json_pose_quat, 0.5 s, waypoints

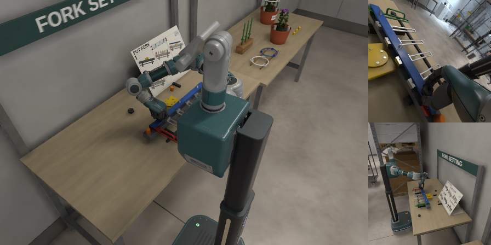R 430 -205 105, 0 0 -100, -92 -39 0, 30, tips 15 24 124, 24 69 126, 6 69 126, -10 40 66, -21 39 59. Base. Camera -218 601 1074, 38 -61 -70, -85 -53 0
{"arm": {"position": [0.430, -0.205, 0.105], "rotation": [0.001, 0.834, -0.551, 0.000], "gripper": 0.030, "thumb": [0.015, 0.024, 0.124], "index": [0.024, 0.069, 0.126], "middle": [0.006, 0.069, 0.126], "ring": [-0.010, 0.040, 0.066], "little": [-0.021, 0.039, 0.059]}, "base": [0.000, 0.000, 0.000]}

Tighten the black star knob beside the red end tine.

{"arm": {"position": [0.431, -0.204, 0.105], "rotation": [0.001, 0.812, -0.584, -0.001], "gripper": 0.011, "thumb": [0.020, 0.067, 0.104], "index": [0.021, 0.045, 0.117], "middle": [0.005, 0.045, 0.115], "ring": [-0.010, 0.040, 0.063], "little": [-0.020, 0.039, 0.056]}}
